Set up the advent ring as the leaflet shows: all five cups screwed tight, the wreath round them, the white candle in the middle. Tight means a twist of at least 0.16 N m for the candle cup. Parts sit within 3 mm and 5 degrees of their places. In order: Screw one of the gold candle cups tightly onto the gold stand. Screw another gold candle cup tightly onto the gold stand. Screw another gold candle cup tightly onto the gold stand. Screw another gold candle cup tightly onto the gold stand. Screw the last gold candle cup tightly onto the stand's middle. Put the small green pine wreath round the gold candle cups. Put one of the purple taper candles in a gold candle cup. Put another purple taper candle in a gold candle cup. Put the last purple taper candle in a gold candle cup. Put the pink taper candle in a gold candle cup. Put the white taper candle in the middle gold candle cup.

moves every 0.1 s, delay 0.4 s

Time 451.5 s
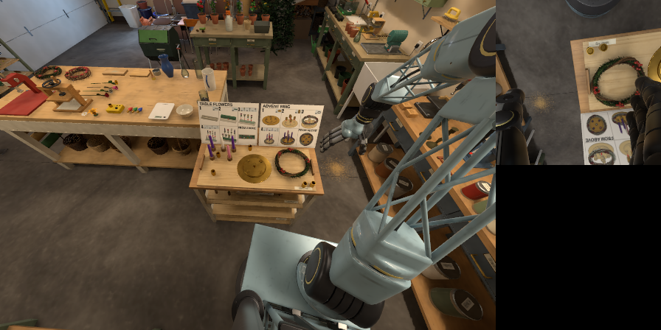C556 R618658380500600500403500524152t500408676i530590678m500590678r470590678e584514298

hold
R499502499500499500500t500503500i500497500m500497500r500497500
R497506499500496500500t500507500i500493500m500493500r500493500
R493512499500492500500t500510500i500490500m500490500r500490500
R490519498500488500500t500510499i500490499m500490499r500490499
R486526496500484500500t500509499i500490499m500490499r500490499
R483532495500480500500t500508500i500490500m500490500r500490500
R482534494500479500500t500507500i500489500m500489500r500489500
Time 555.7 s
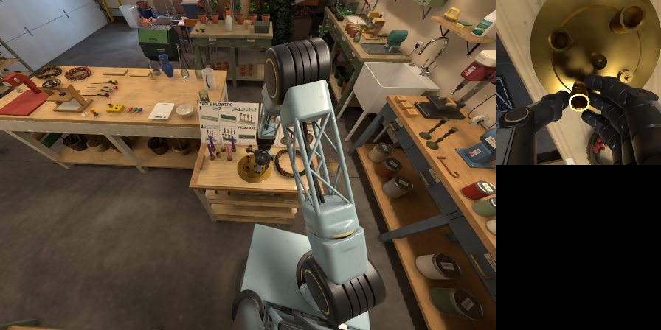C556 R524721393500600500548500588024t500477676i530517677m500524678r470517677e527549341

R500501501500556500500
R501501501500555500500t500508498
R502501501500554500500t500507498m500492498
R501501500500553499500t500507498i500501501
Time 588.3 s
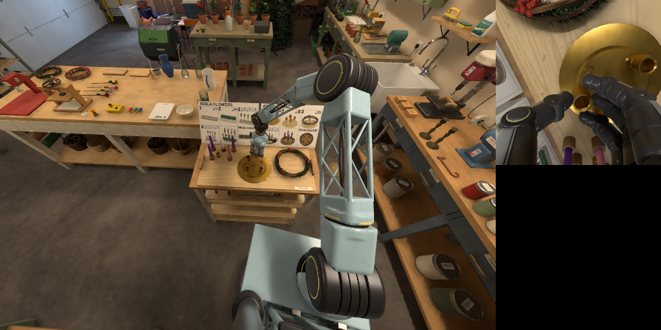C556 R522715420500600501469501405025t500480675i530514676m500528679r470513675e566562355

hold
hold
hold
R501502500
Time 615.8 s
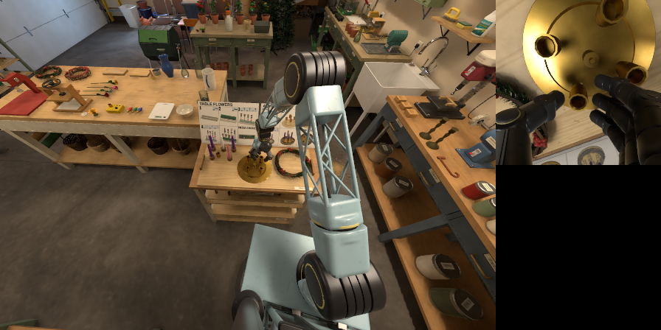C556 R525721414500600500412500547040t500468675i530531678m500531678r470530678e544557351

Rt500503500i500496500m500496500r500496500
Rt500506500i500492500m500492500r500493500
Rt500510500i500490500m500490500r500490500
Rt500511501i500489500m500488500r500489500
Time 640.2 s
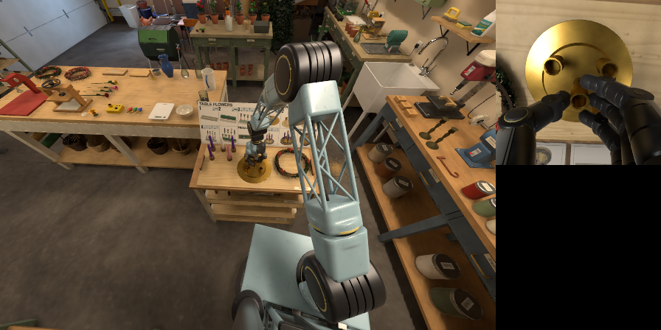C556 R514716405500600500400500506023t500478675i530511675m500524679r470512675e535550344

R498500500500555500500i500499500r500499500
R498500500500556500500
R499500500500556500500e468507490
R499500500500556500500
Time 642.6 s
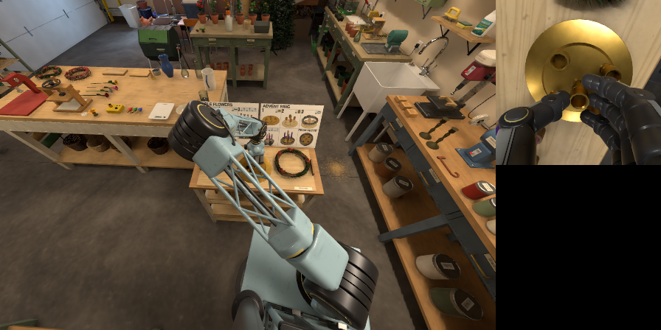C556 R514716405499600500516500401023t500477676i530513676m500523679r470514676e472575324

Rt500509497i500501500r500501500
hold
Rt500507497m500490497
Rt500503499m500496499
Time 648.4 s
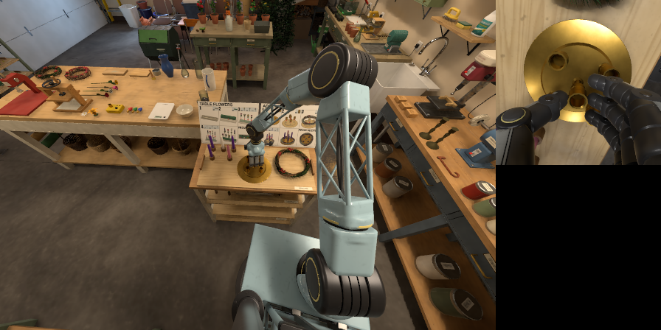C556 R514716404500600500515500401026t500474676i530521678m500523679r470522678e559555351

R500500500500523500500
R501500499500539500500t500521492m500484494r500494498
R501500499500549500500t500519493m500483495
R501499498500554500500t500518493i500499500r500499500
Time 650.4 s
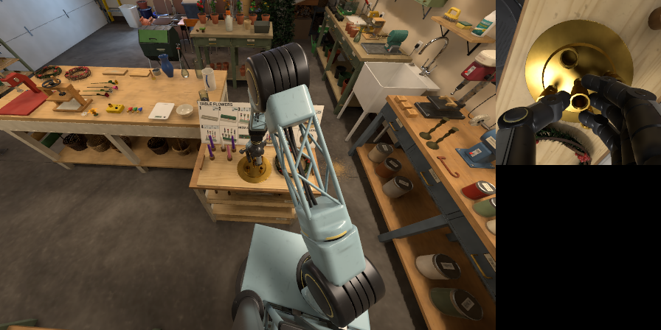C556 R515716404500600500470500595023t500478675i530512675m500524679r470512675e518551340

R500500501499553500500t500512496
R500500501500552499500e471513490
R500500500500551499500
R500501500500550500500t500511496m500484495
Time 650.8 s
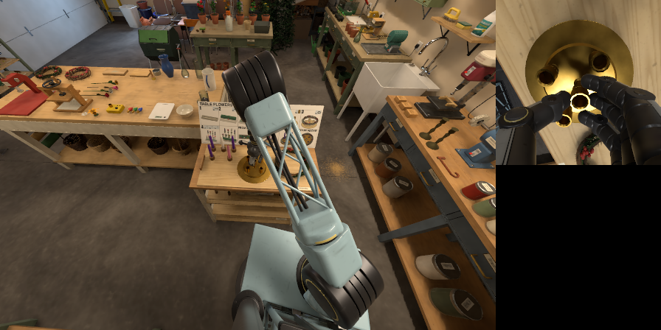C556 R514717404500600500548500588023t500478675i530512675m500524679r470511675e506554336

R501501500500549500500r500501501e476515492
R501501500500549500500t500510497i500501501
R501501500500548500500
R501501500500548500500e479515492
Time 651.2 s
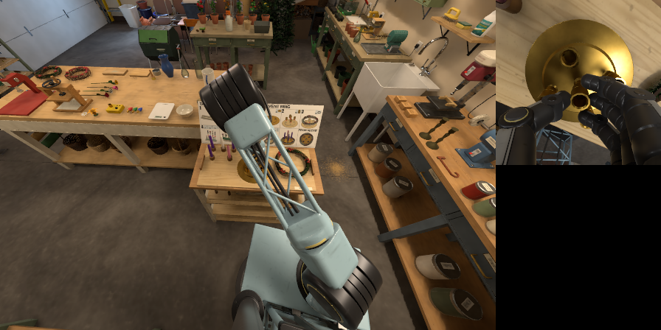C556 R514716404500600500595500532023t500478675i530512675m500524679r470511675e495559332

R502501500500547500500t500509497m500485495e475520491
R501501500500547500500r500501500e474522490
R501501500500546500500t500509497i500501500m500486496
R501501499500546500500t500508497
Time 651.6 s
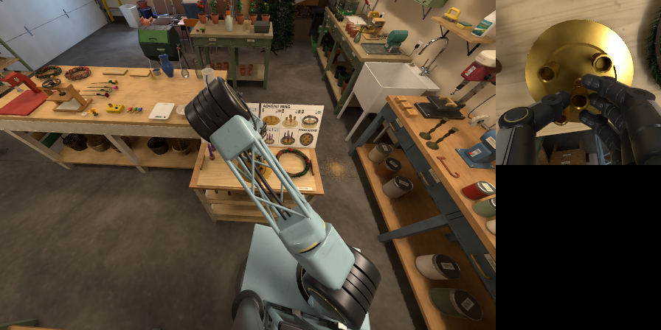C556 R514716405500600500596500471023t500478675i530513676m500524679r470512676e486564329

R501501499500546500500e485515494
R501501499499545500500e481521492
R500500499499544500500e481523492
R500500499500539500500t500511497i500499500
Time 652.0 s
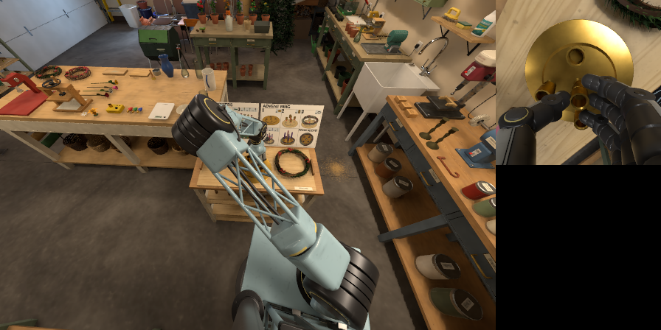C556 R514716405500600500556500417023t500477676i530513676m500524679r470513676e476572325

R500500499500523500500
hold
hold
hold
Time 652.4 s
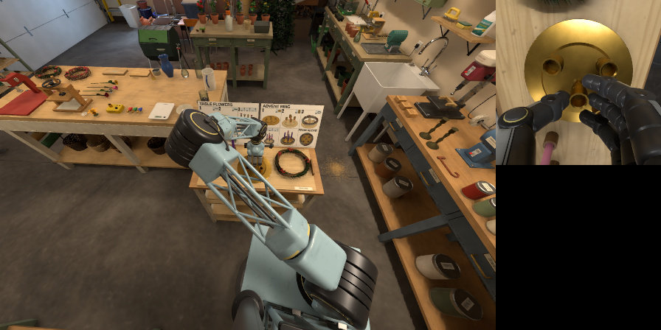C556 R514716405500600500486500401023t500477676i530514676m500523679r470513676e469580322

R500501499t500507498m500491497
Rt500502499m500498499
R500501499500499500500t500499500i500501500m500501500
R500501499500496500500r500501500
R500500499500482500500t500499500i500502500m500501500r500502500
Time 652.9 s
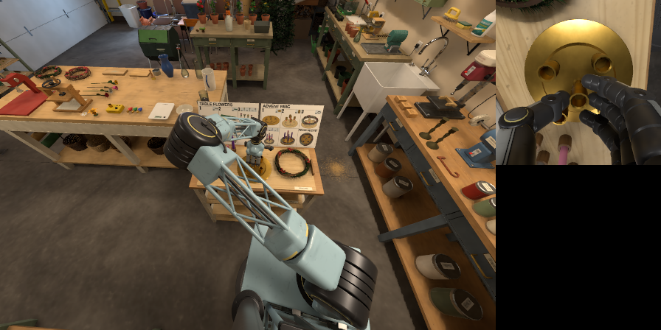C556 R514716405500600500473500404023t500477676i530513676m500523679r470513676e467581322

R500499499500467500500t500499500i500502500m500501500e506491502
R501499499500459500500t500497500i500504500m500504500r500505500
R500499499500457500500t500492499i500511501m500506499r500511501
R500499500500455500500t500490499i500514501m500506499r500514501e512485504
R500499500500454500500i500512501r500512501
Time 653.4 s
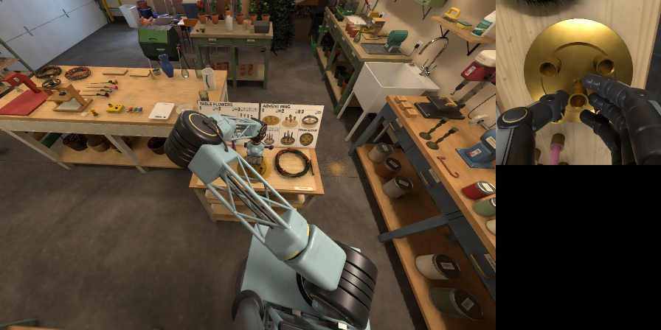C556 R514716405500600500490500401027t500475676i530514676m500525679r470514676e468580322

R500499500500454500500t500498500i500507501r500507501
R501499500500455500500m500500499e514486506
R501500500500455500500m500499500
R500500500500454500500
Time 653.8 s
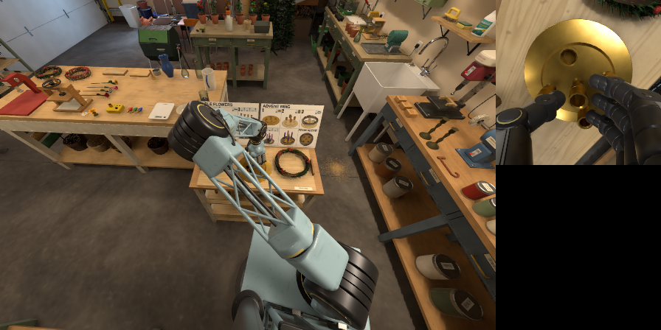C556 R514716404500600500551500414040t500467676i530525677m500530678r470525677e472575324

R500499501500454500500t500501500i500501500e518486507
R501499500500453500500
R500499499500453500500e519487507
R500499500500453500500
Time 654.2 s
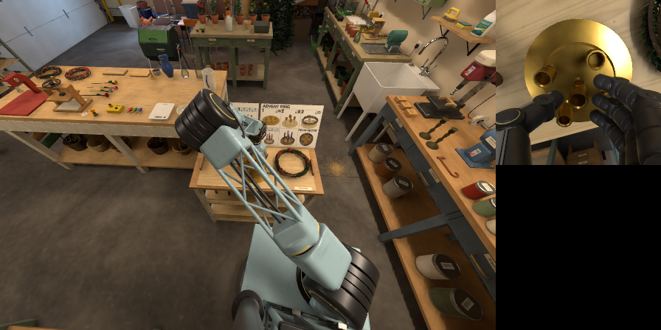C556 R514716404500600500593500463041t500466676i530530678m500531678r470530678e479569326

R501500499500452500500e521487508
R501499500500452501500
R501500500500451501500
R501499500500450500500e523489508
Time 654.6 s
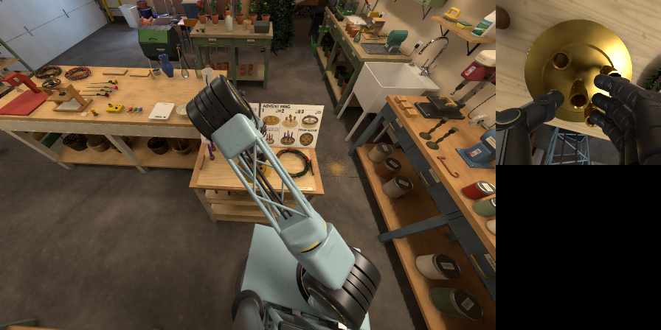C556 R514716404500600500595500530040t500467676i530530678m500530678r470530678e487563329

R500500499500449500500
R499499500500448500500
R500500500499447500500
R501500500499447500500e525493509
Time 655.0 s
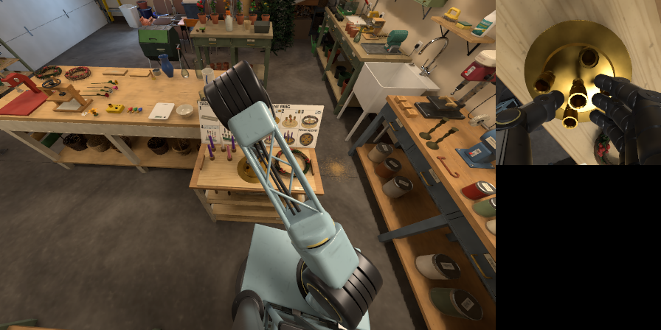C556 R514716404500600500553500585040t500467676i530530678m500530678r470530678e497558333

R500500500500447500500
R500500500500448500500
R501501499500448500500
R501501500500454501500e523497508
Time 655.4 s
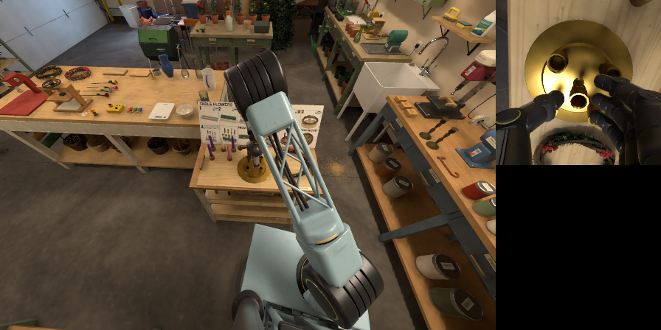C556 R514716404500600500479500598040t500467676i530531678m500530678r470530678e507554336

R500500500500473501500
R500500500500491500500
hold
hold
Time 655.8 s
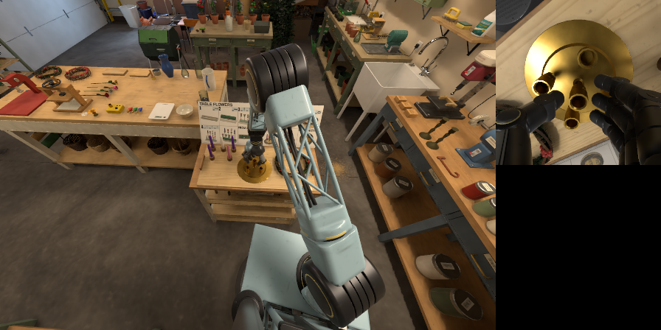C556 R514717404501600500418500557040t500467676i530531678m500530678r470530678e518551340

Rt500502500i500498500m500497499r500499500
Rt500506500i500495500m500493499r500495500
Rt500509500i500491500m500490500r500492500
Rt500511500i500489500m500489500r500489500
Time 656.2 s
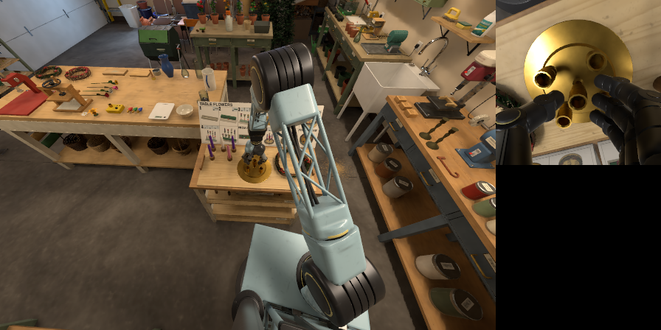C556 R514717405500600500410500543040t500467676i530531678m500530678r470530678e521551341

Rt500512500i500488500m500494500r500489500
Rt500504498i500499499m500497498r500500499
Rt500513494i500498498m500492496r500498498
Rt500521489i500495496m500486494r500495496
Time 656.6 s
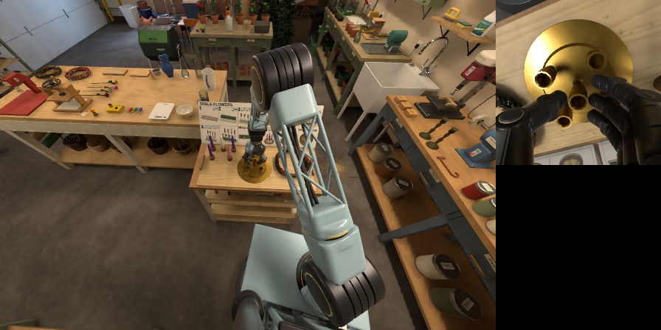C556 R514717405500600500410500544030t500471676i530526678m500525678r470526678e521551341

R500499500500504500500t500522490i500493497m500485495r500493497
R500499500500516500500t500522491i500492498m500482495r500492498
R500499499500530500500
R499498499500542500500m500480494
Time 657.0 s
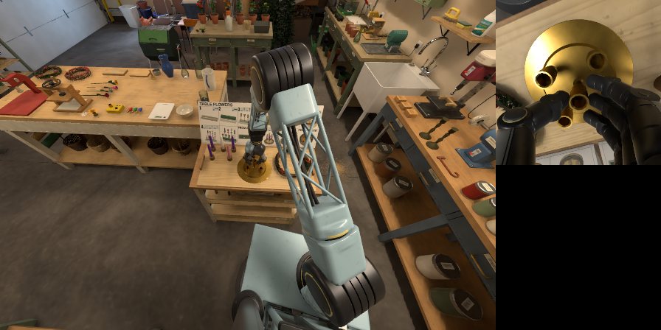C556 R514717405500600500410500544025t500476675i530518677m500524678r470519676e520551341

R499498499500549500500i500498500m500478494r500498500
R498499499500551500500t500521492r500498500
R498499500500551500500t500521491i500498500m500477493e469508489
R499499500499551499500
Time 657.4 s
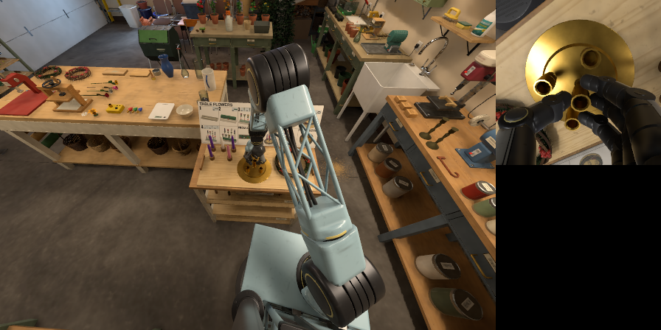C556 R515717404500600500421500562024t500479674i530511674m500526678r470511674e518551340

R499499501499551499500t500521491m500475493r500498500
R499499501499551500500
R500499501500551500500
R500500501500551500500t500522491i500498500m500474492
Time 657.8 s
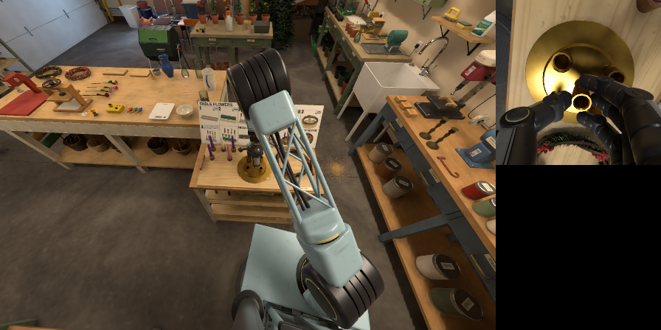C556 R514717404499600501482499598023t500480675i530509674m500527679r470509674e508553337

R500500501500551500500e472515490
R500500501499550500500
R500500501499549500500t500520491i500501500m500475492
R501500501499548500500t500518492r500501500
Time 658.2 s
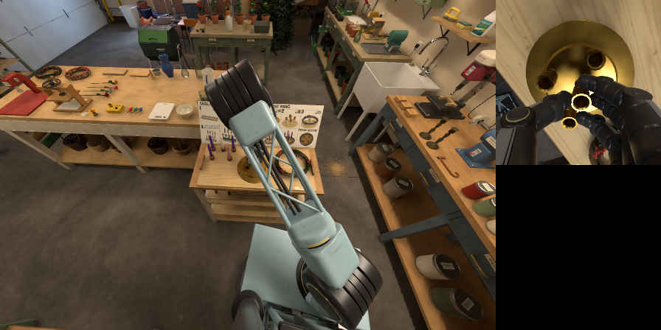C556 R514717404500600500560500580023t500480675i530508674m500526679r470507674e497557333

R501500502500547500500t500515494i500502501m500476492r500502501e480515493
R502500501500547500500t500514494i500502501m500477492
R502500501500547500500r500502501
R502500501500542500500t500513495m500480494e484515494
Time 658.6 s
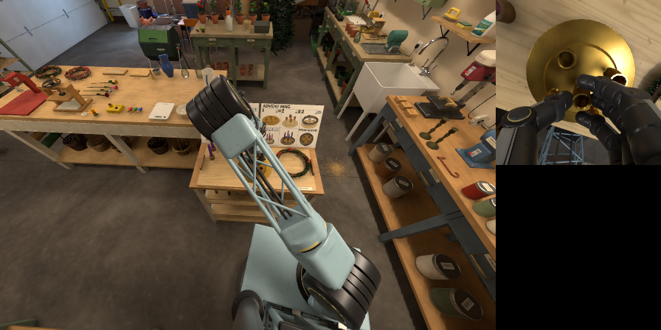C556 R513716404500600500598500520021t500482675i530506674m500526680r470507674e487563329

R503500503500536500500i500501500m500477492
R504501503500530500500
R505501503500525500500m500479493
R504500502500516499500
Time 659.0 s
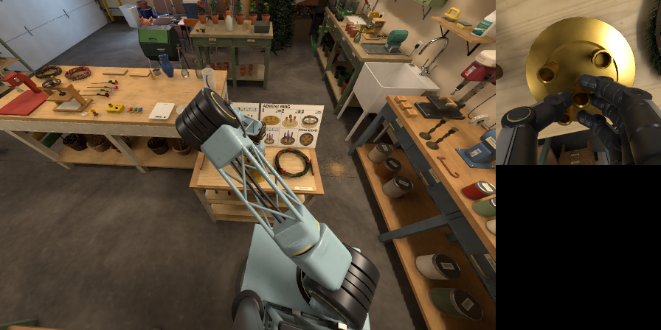C556 R513717404500600500590500456021t500481675i530508675m500525680r470509675e479569327

Rt500514494
hold
hold
R503500500t500509497m500486496
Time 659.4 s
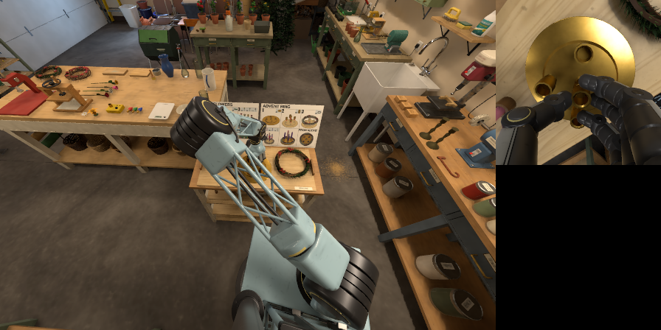C556 R513716405499600500565500424021t500480676i530509675m500525680r470509675e475573325

R504500499t500502499m500497499
R505500499t500499500m500501500
R505500498500499500500i500501500r500501500
Rt500500499i500502500m500501500r500502500
R502500498500496500500t500501499m500502500r500502500
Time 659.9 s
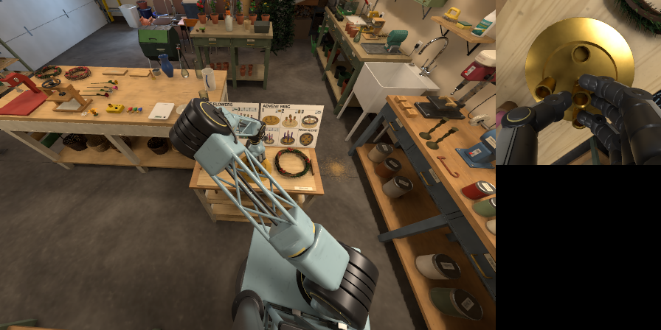C556 R513716405500600500563500423022t500480676i530509675m500525680r470509675e474574324

R502499499500481500500t500499499i500504500m500504500r500504500e505495502
R502499499500464500500t500495499i500512502m500506499r500512502
R501499499500455500500t500491499i500517503m500507499r500516503e527476511
R500499499500453500500t500490499i500515503m500504499r500515503
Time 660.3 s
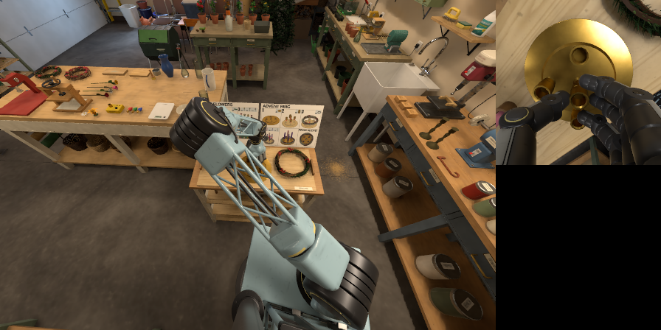C556 R514716404500600500564500423027t500476676i530510675m500526680r470510675e474573324

R501499500500452500500t500493499i500510501m500501499r500510501
R500500500500451500500t500498500m500498499
R499499500500451500500i500503500r500503500
R500499500499450500500t500502501e523487509
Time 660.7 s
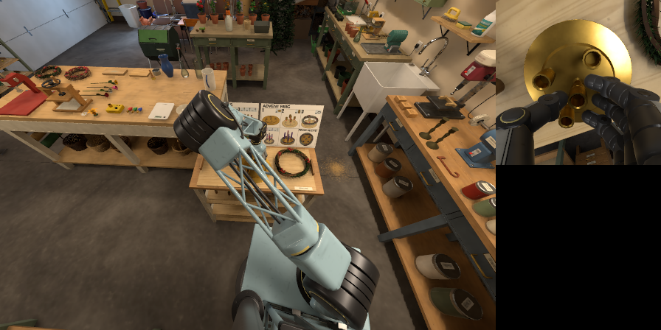C556 R514716404500600500590500456037t500472676i530520676m500531679r470520676e480568327

R501499500499450500500m500499500
R500500500500450501500e524489509
R501500500500449501500
R501500499500447500500
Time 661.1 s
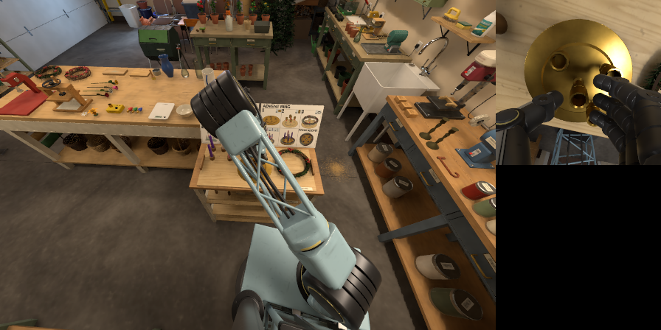C556 R514716404500600500597500525043t500466675i530530678m500532678r470530677e491561330

R500500500500446500500
R500501500500446500500
R501501500500447500500
R501500500500463500500
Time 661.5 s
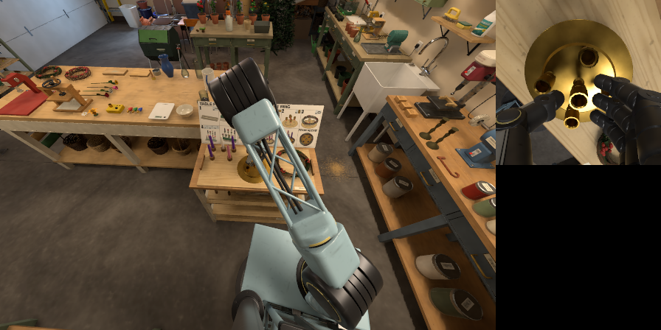C556 R514716404500600500563500578041t500467676i530530678m500531678r470530678e500556334

hold
hold
R499500499499500500500
hold
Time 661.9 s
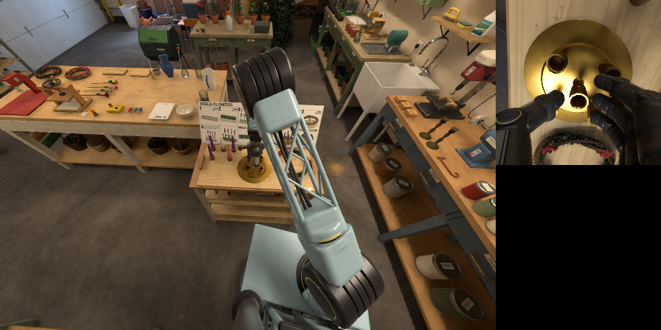C556 R514717404501600500480500598040t500467676i530530678m500531678r470530678e512552338

hold
Rt500501500
Rt500505500i500496500m500496500r500496500
Rt500508500i500493500m500492500r500493500
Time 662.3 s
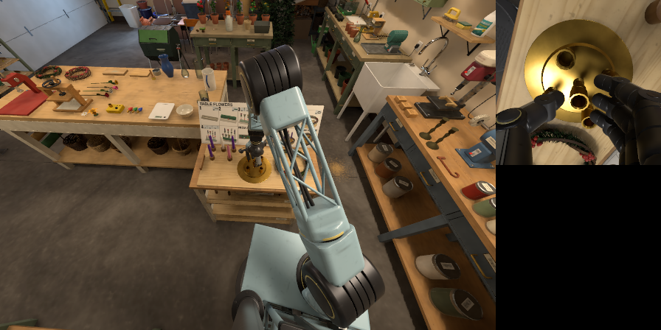C556 R514717404500600500467500594040t500467676i530530678m500531678r470530678e514552339

Rt500511500i500490500m500490500r500490500
Rt500512500i500489500m500489500r500489500
Rt500501500i500501500m500499500r500501500
R501500500t500508496i500499499m500495498r500500499
Rt500517492i500496498m500490496r500496498
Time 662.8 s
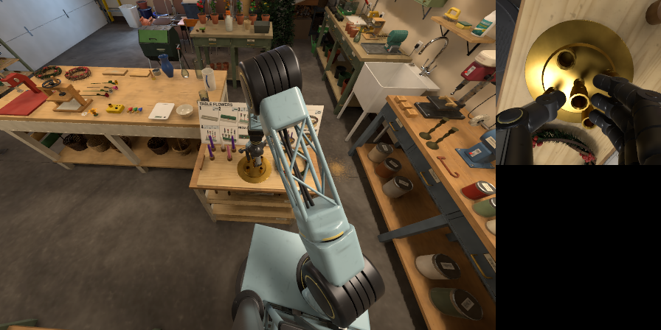C556 R514717404500600500466500594034t500471676i530527678m500528678r470527678e514552339

R500500500500501500500t500524489i500490496m500486495r500490496
R500499500500512500500t500522490e492501497
R500499501500525500500t500523491i500492498m500482495r500492498
R500499501500532500500m500480494
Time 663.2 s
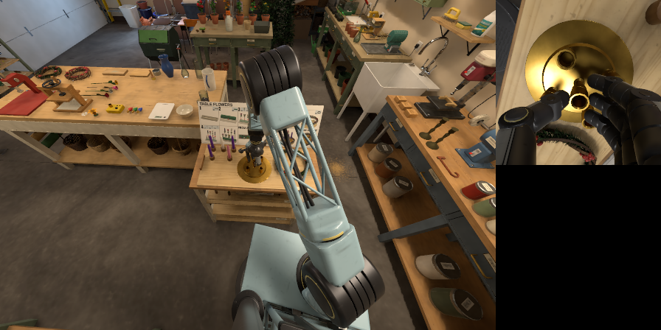C556 R514716404500600500467500594027t500475677i530521678m500525679r470521678e514552339

R499498501501533500500
R499498501501533500500i500498499m500478493r500498499e480505492
R498498502500534500500t500520491i500498500m500477493r500498500
R497498502500534500500
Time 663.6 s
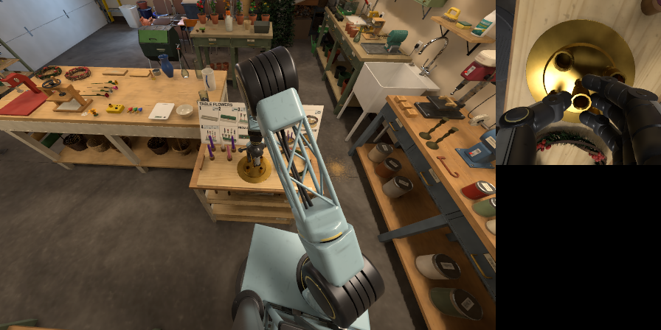C556 R515717404500600499483501599023t500480674i530512674m500526678r470512674e512553338

R496498503500534500500
R495498504500533500500
R495498506501533500500t500519492
R495498507501534500500t500519491i500502500m500482494r500501500
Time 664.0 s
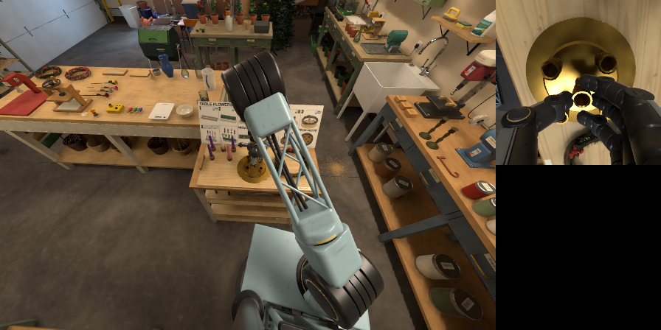C556 R515717403500600500529500596021t500482674i530509674m500527679r470509673e505554336

R497498505500535500500t500518492i500503501m500482494e480510493
R500498503500535500500t500517492i500504501e481510494
R501498503501534500500t500516493i500506502m500480494
R503498504501534500500r500501501
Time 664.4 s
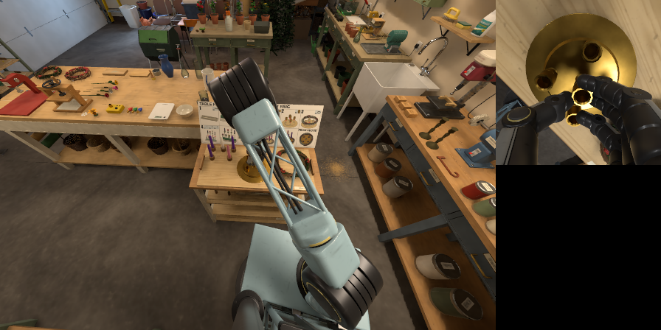C556 R514717403500600500569500573019t500483674i530506673m500525679r470508674e498557334

R505499504501535500500t500514494i500509504
R506499504501535500500t500513494i500511504r500501501e486511495
R507498504501535500500i500514505r500501500e486510495
R508498503501536500500t500513494i500512504m500483495r500501500e488510496
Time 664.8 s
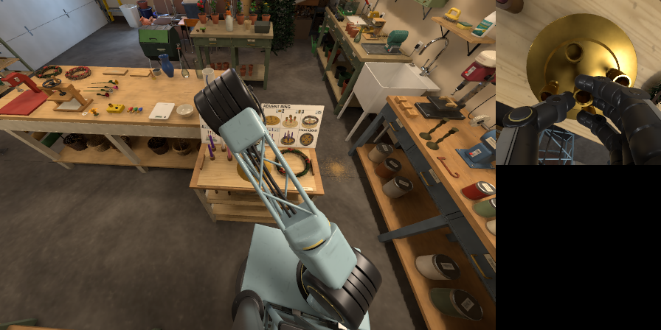C556 R513717404500600499594500533018t500485674i530503672m500527679r470509674e491561331

R508499502500536500500e489510497
R507499502500535500500t500517493i500504502m500487496e488511496
R507499502501535499500t500517492i500507503m500485495
R508499501501531499500
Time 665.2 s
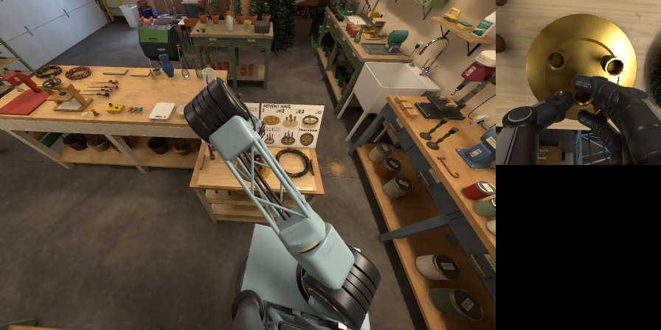C556 R512716404500600499599500488021t500483675i530500671m500527680r470510675e485565328

R509499501500525500500
R509499500500521500500
R506499500501517500500
R504499499501512499500t500516493m500482494r500499500
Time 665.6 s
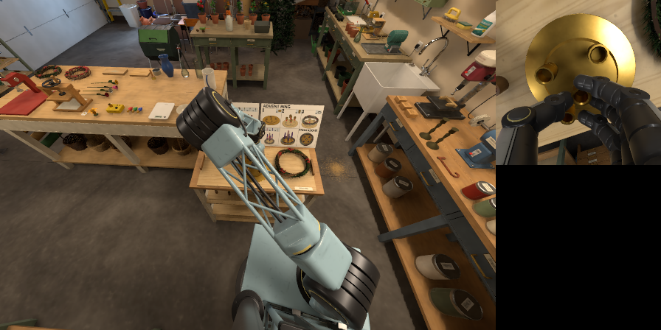C556 R512716405499600499586500448019t500482675i530502671m500524679r470511675e479569326

hold
R504499498500503500500
hold
Rt500514494i500507503m500483495
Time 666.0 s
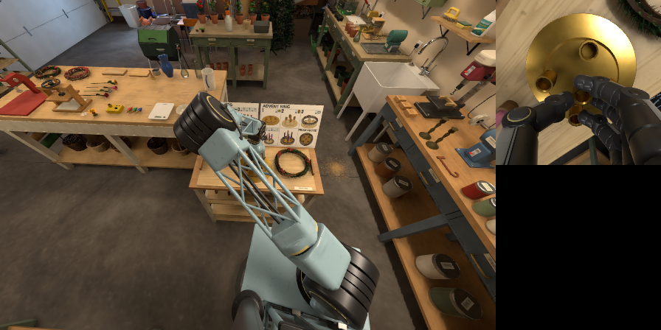C556 R513716405499600500563500423020t500483674i530502671m500526679r470511675e477571326

Rt500506498i500503501m500493498
R504499497t500499500i500501500m500501500
R504499497500501500500r500501500
R503499497t500500499i500502501m500501500r500502500
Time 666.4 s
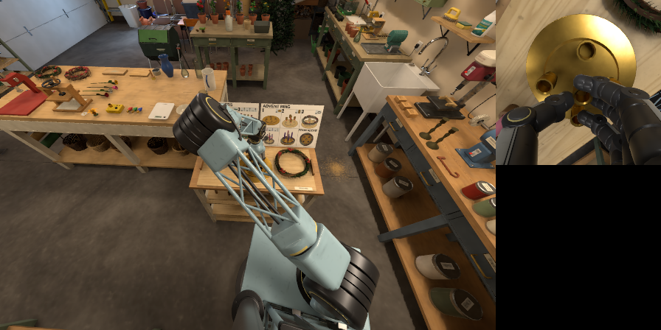C556 R513716405500600500560500420020t500483674i530502671m500526679r470510675e477572326

R502499497t500501499i500504501m500502500
R502499497500499500500t500501499i500505501m500503500r500503500
R503498497500485500500t500497499i500515504m500505500r500509501e515486505
R503498497500467500500t500491499i500525506m500507499r500515502
